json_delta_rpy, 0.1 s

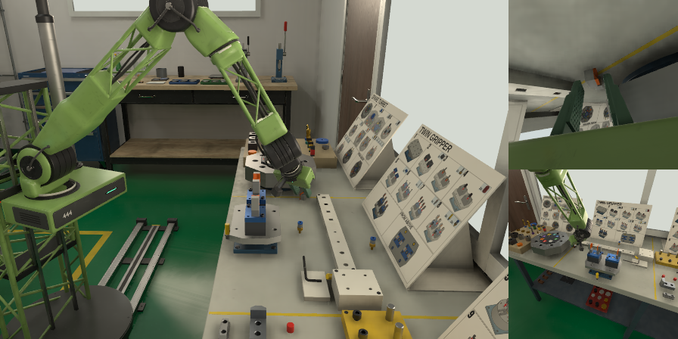R 873 256 18, 14 60 -79, -98 21 -1, 32. Camera 1154 -875 535, -35 87 -35, 93 37 0

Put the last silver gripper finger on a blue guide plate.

{"arm": {"position": {"x": 0.4, "y": 2.5, "z": -3.1}, "grip": 0.29}}
